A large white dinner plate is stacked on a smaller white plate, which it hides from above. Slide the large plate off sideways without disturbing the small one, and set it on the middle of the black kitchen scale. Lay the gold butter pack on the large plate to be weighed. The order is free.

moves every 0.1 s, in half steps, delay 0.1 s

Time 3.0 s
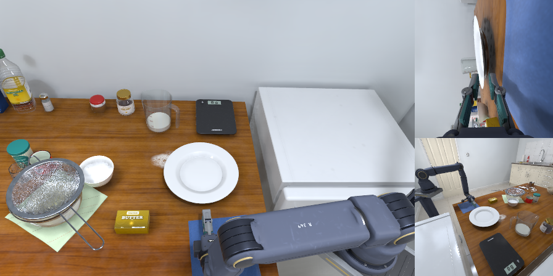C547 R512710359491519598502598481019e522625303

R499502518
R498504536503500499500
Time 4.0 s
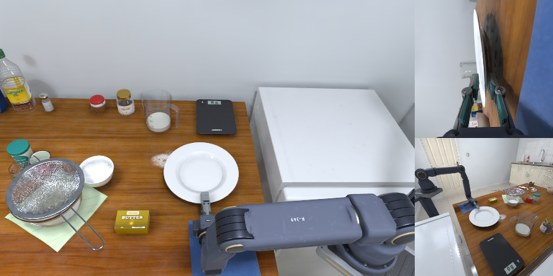C547 R511713377492516598502599484019e521629312

R500500500
R498500499502500501481
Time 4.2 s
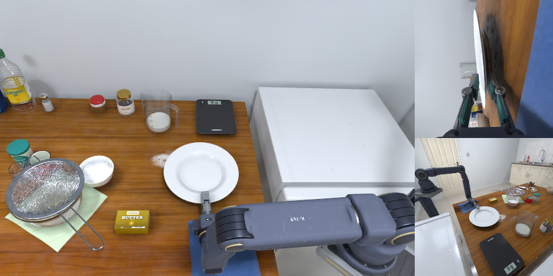C547 R511713377492516598502599484019e521629312

hold
R500500500500500500500
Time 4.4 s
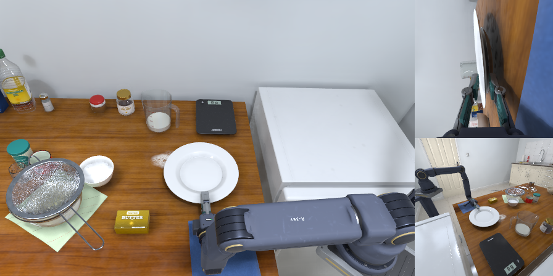C547 R511713377492515598501599485019e521630312

hold
hold
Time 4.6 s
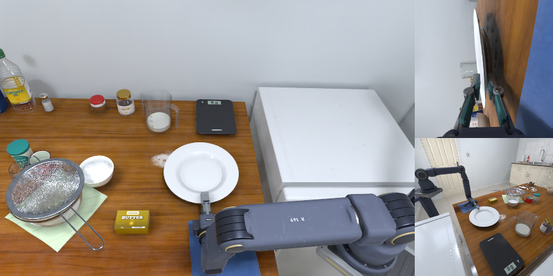C547 R511713377492516598501599485010e521630312

hold
hold
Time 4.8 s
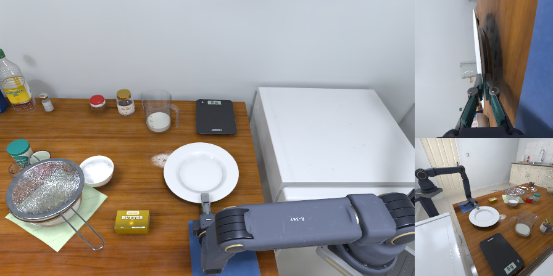C547 R511713377492516598501599484003e521630312

hold
hold
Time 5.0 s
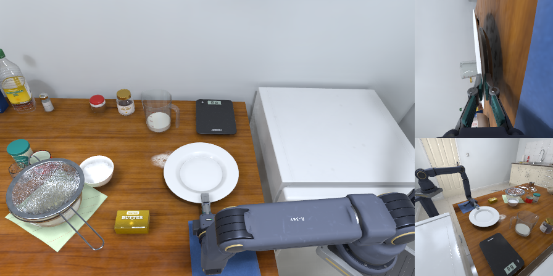C547 R511713377492516598501599484003e521630312

R500496500504500500500
R500494500507500499500
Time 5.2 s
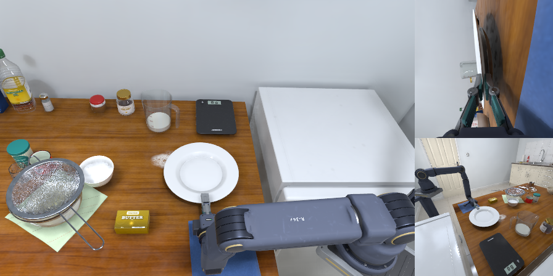C547 R511713377492516598501599485003e521630312

R500492500509500500500
R500488500511500501500
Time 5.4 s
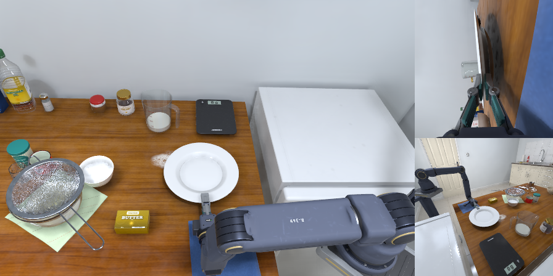C547 R511712377492514599501599486003e521631311

R499480502511500501500
R497476501
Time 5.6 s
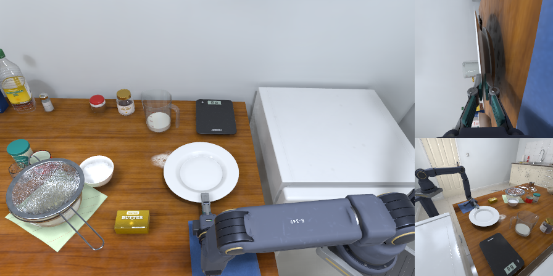C547 R511711377492512599501599488003e521631311

R497482501
R499490502
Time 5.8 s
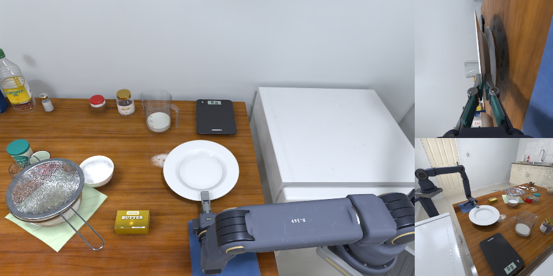C547 R511709377492511599501599489003e521629311

hold
R500496500
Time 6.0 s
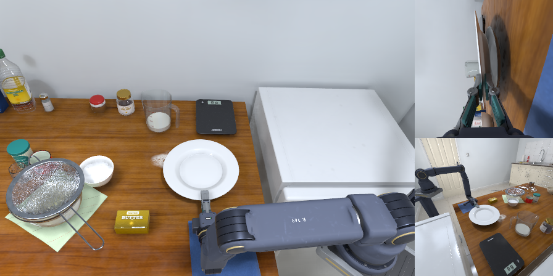C547 R511708377492511599501599489003e521628311

R502496501507500499500
R509494509
R517490523506500501500
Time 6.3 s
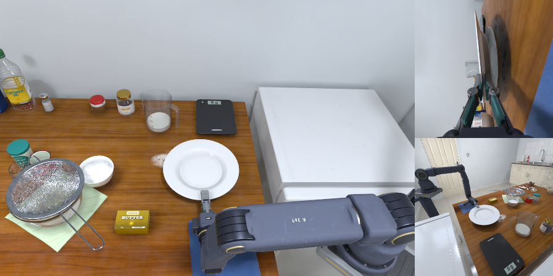C547 R511708377492511599501599489003e521628311

R529486539506500501500
R538482551506498501500
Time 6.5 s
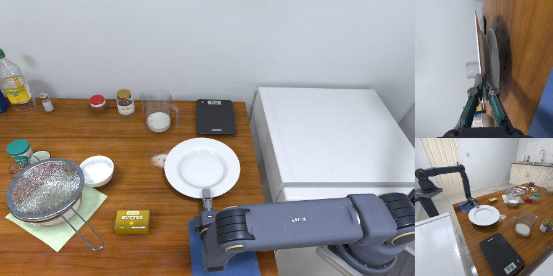C547 R513708380491511599501599490003e521628311

R547482560506498501500e498492533
R551482569506498501500e498498540
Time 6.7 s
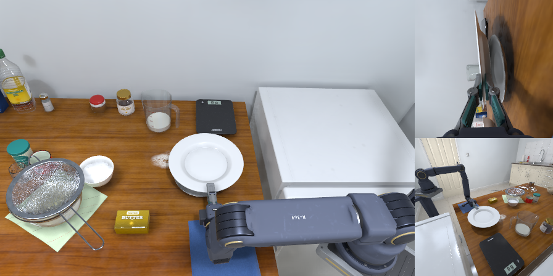C547 R517706385490510599501599490003e521627313

R551488577506498501500e499510538
R547494581507496499500e501520539
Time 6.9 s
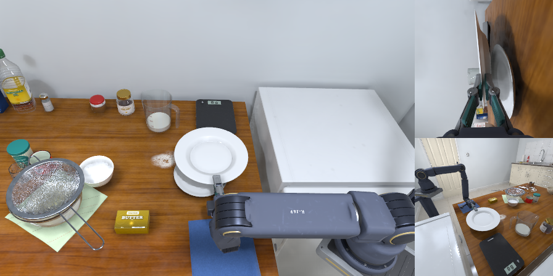C547 R522704393488510599501599490003e521627318

R541498582507494499500e503526545
R534498583506492501500e505526549
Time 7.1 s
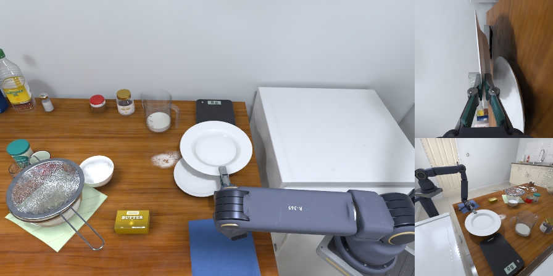C547 R527704402485510598502599490003e521629323

R528496586506494501500e508524552
R522496588506494501500e511522554
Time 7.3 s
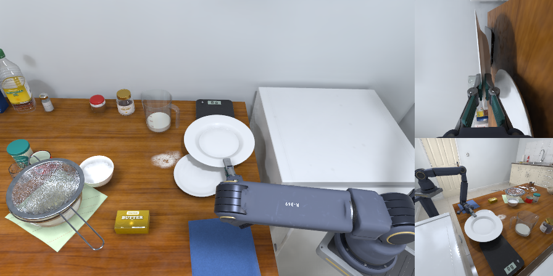C547 R531704411482510598502599490003e521631329

R513498592506494501500e514524558
R505500594504494500500e518524558
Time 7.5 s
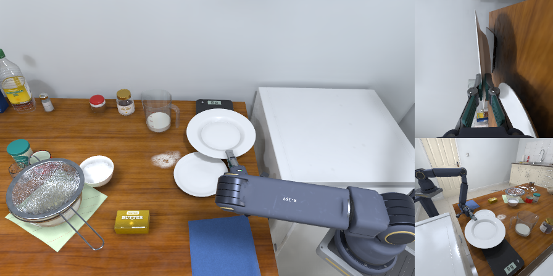C547 R534704421479510597502599490003e523634336

R497502592506494501500e520522555
R492504585506496501500e520524550
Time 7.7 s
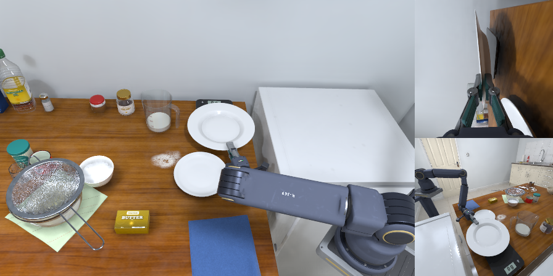C547 R534704431476510597503599490003e525636342

R489504578505496503500e521520544
R487504568e520520538
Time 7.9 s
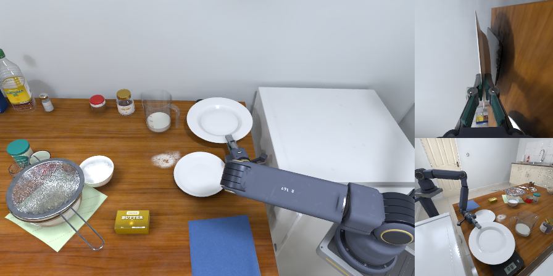C547 R534705441475510596503599491003e527638349

R489514544e516524525
R491522520e512528511
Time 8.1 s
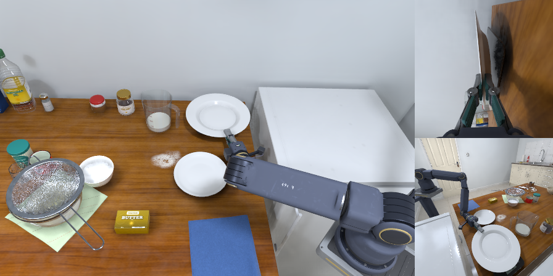C547 R533706449473510596503599490003e529640353

R495522504502498501500e505520503
R497512501500498500500e500506500
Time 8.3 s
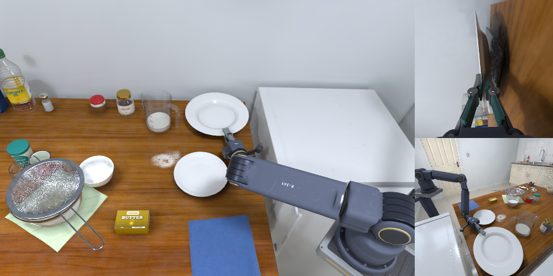C547 R532709451474510596503599490003e531643355

R498506499500500500500e498498499
R498506499494500499514e498496499
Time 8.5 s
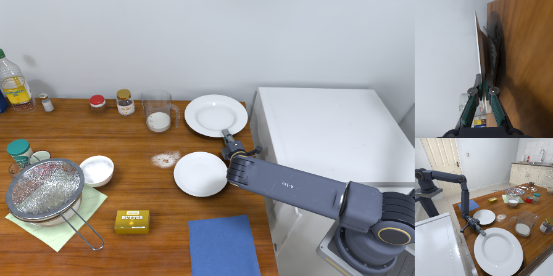C547 R532711451473512595504599489003e531644356

R500504500494500499506
hold
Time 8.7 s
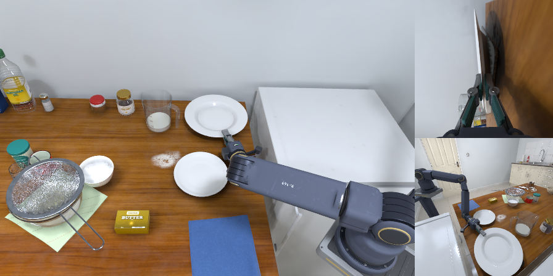C547 R532711451473514595504599486003e531643356

R500500500
hold
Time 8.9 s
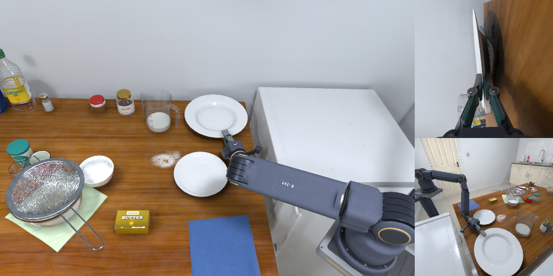C547 R532711451473515595504599485006e531643356

hold
hold
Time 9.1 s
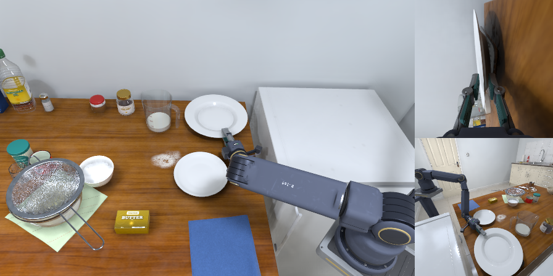C547 R532711451473515595504599486020e531643356

hold
hold
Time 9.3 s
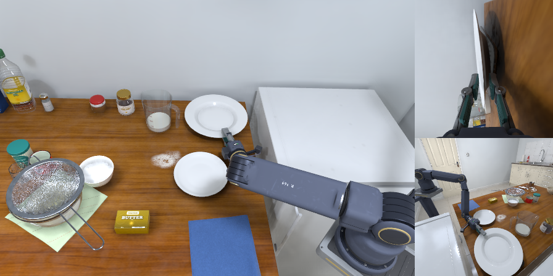C547 R532711451473515595504599486018e531643355

hold
hold
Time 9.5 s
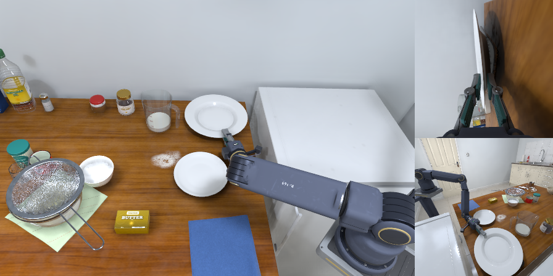C547 R532711451473515595504599486012e531643355

hold
R506498481
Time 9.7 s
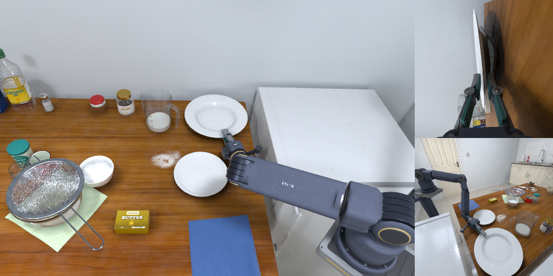C547 R532711451473515595504599486012e531643355

R512494461
R513488448
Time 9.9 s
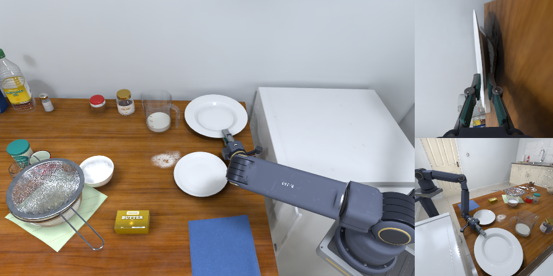C547 R532711449473515595504599485012e530642355

R513478443
R508448452
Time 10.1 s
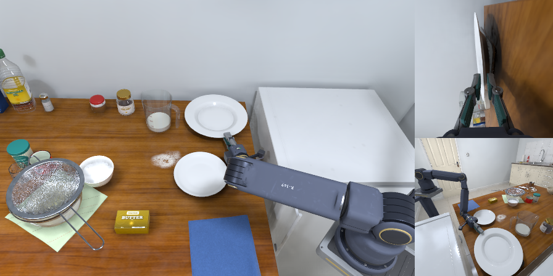C547 R534710444473515595504599485012e528640352

R499420465498500499540e480422462
R472426455489500496540e483404449
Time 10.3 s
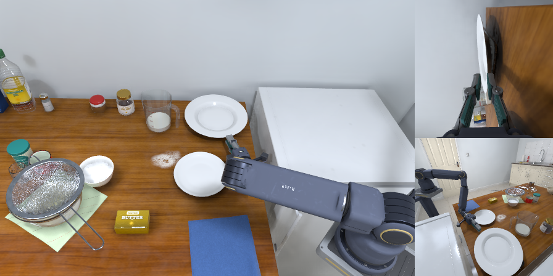C547 R535705438473515595504599485012e526635348

R448448437478500495540e488394439
R432472425472500493540e497398436
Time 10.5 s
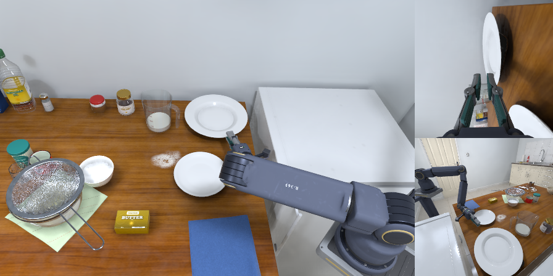C547 R533696433473519594506598481012e524625343

R425488421469498494540e505408441
R426494422466498499540e513416452
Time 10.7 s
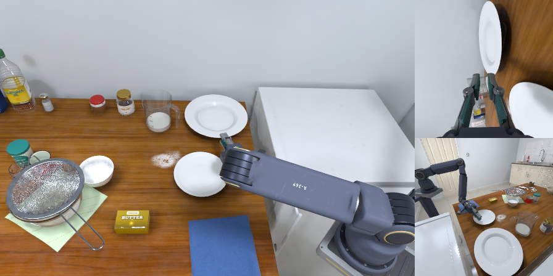C547 R525693425474530592508595471018e524614336

R432496425464498503540e521422466
R435496432463496505540e525430484
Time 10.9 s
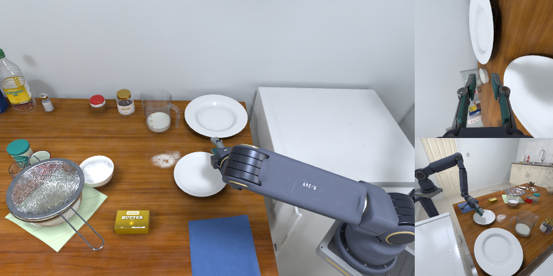C547 R517692417473542587509591459035e525604330

R437498440464496507540e528438499
R443498443465496510533e529444509
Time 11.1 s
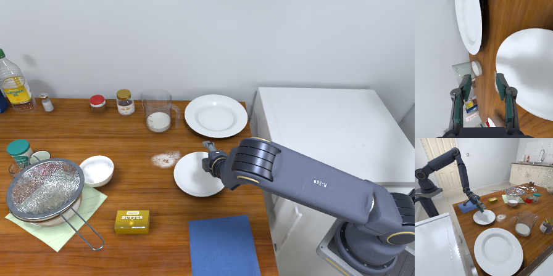C547 R510692409472553580508584447053e528597328

R447498443466496511500
R448498446465496513500
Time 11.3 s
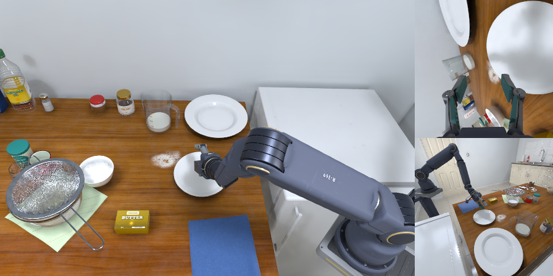C547 R504692403469562572506577436070e531591328

R449496448464494512500e541456555
R451494448464494512500e542460565
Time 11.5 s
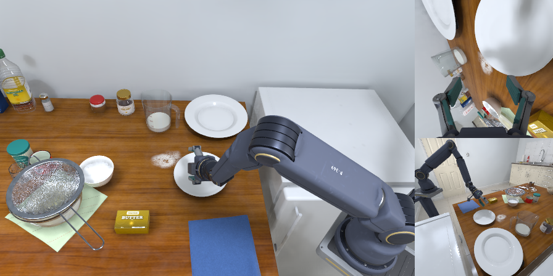C547 R498692396465569563503568427086e534586331

R452496446465496513500e538472563
R450498447465496513500e535484561
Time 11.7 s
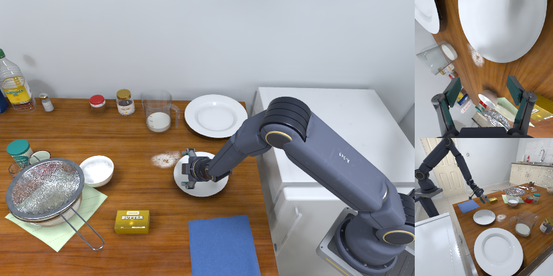C547 R493691391461575553502558418086e539581337

R450498447465496513500e530494560
R449498444465496513500e527500558
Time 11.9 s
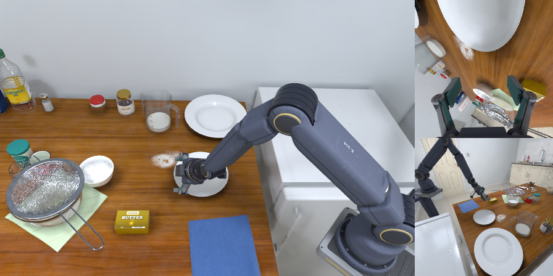C547 R487691385456579542501547412086e542580343

R450498442464496512500e522508556
R446502440464494512500
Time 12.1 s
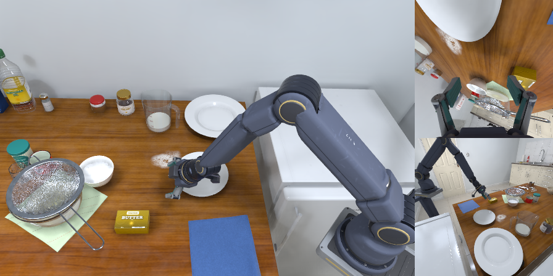C547 R481691378452582531500535406086e545580349

R440508439465494513500
R439522436466496511500
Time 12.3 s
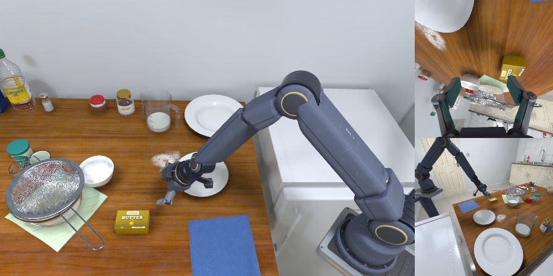C547 R476691372448583519500522403086e546581354

R444536437469496510500
R457542453479498509500
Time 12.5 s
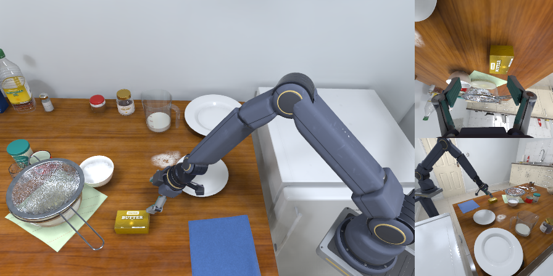C547 R469693365444583508501510401086e545586358

R475540475
R489526487496500503500
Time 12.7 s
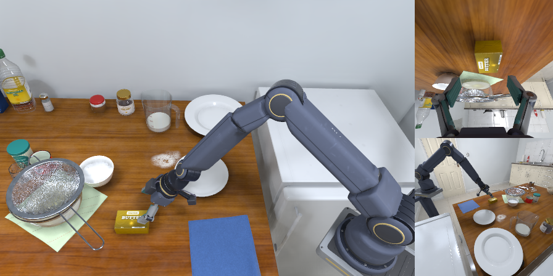C547 R464697359442581500502502400086e543592362

hold
R501502503500500500500
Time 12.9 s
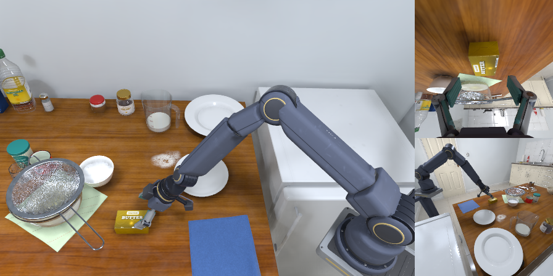C547 R462700357441581499502500400086e542596363

hold
R500500500
